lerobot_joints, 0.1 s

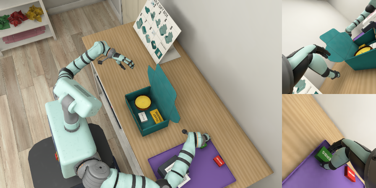R joints 68 47 -47 75 70 -75 56, 682 -223 860, 0 0 -100, 100 7 0, 35, tips 13 15 104, 18 62 105, 4 62 105. L joints 11 55 27 113 130 -73 -19, 465 328 1013, 41 -50 -77, -49 59 -64, 60, tips 12 -3 104, 18 -76 105, 3 -76 105. Torso joints 193. Base. Camera 142 -561 2202, 23 49 -84, 91 -41 1
{"right_j1.pos": 68.3, "right_j2.pos": 46.9, "right_j3.pos": -47.0, "right_j4.pos": 74.6, "right_j5.pos": 70.1, "right_j6.pos": -75.1, "right_j7.pos": 56.3, "right_grip.pos": 43, "right_thumb_x.pos": 12.9, "right_thumb_y.pos": 14.8, "right_thumb_z.pos": 104.3, "right_index_x.pos": 17.5, "right_index_y.pos": 62.0, "right_index_z.pos": 105.4, "right_middle_x.pos": 3.6, "right_middle_y.pos": 62.3, "right_middle_z.pos": 105.5, "left_j1.pos": 10.8, "left_j2.pos": 54.6, "left_j3.pos": 27.3, "left_j4.pos": 113.3, "left_j5.pos": 129.5, "left_j6.pos": -72.8, "left_j7.pos": -18.7, "left_grip.pos": 74, "left_thumb_x.pos": 12.4, "left_thumb_y.pos": -3.3, "left_thumb_z.pos": 104.4, "left_index_x.pos": 18.0, "left_index_y.pos": -75.6, "left_index_z.pos": 105.3, "left_middle_x.pos": 3.0, "left_middle_y.pos": -75.6, "left_middle_z.pos": 105.3, "t1.pos": 193.0, "forward.pos": 0.0, "left.pos": 0.0, "turn_left.pos": 0.0}

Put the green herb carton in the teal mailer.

{"right_j1.pos": 69.5, "right_j2.pos": 47.5, "right_j3.pos": -46.5, "right_j4.pos": 75.3, "right_j5.pos": 71.8, "right_j6.pos": -77.1, "right_j7.pos": 56.8, "right_grip.pos": 25, "right_thumb_x.pos": 13.8, "right_thumb_y.pos": 28.4, "right_thumb_z.pos": 101.7, "right_index_x.pos": 17.0, "right_index_y.pos": 52.0, "right_index_z.pos": 103.7, "right_middle_x.pos": 3.7, "right_middle_y.pos": 56.5, "right_middle_z.pos": 104.2, "left_j1.pos": 10.8, "left_j2.pos": 54.6, "left_j3.pos": 27.3, "left_j4.pos": 113.4, "left_j5.pos": 129.5, "left_j6.pos": -72.9, "left_j7.pos": -18.7, "left_grip.pos": 75, "left_thumb_x.pos": 12.5, "left_thumb_y.pos": -3.0, "left_thumb_z.pos": 104.4, "left_index_x.pos": 18.0, "left_index_y.pos": -75.8, "left_index_z.pos": 105.3, "left_middle_x.pos": 3.1, "left_middle_y.pos": -75.8, "left_middle_z.pos": 105.4, "t1.pos": 193.1, "forward.pos": 0.1, "left.pos": -0.1, "turn_left.pos": 0.0}
